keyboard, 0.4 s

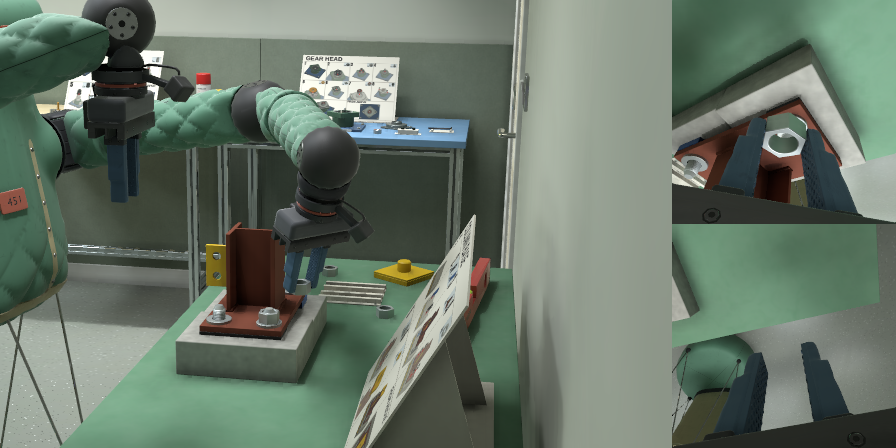R -263 267 1221, 0 100 0, -15 0 -99, 28. L -46 446 1416, -19 95 25, -79 0 -61, 29. Camera 602, 0 24 97, 100 -2 0

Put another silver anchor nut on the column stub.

L> a57 q1 x29
